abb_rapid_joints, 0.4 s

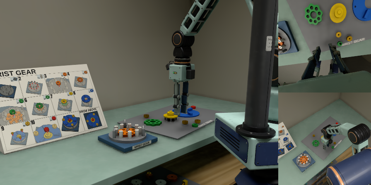R joints -19 22 9 119 -5 39 -10, 400 186 96, 0 1 -100, 65 -76 -1, 36. Torso joints 381. Base. Camera -691 492 386, 97 -12 -19, -12 -99 0
MoveAbsJ [-18.7,22.3,8.9,118.8,-4.6,39.1,-10.1], vmax, fine, tool0;
g_MoveTo 36.2;
Set_torso [381.2];
Set_base [0.0,0.0,0.0];

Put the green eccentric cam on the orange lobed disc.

MoveAbsJ [-11.2,24.7,7.5,118.7,-5.1,37.2,-19.4], vmax, fine, tool0;
Set_base [-0.2,0.0,0.0];
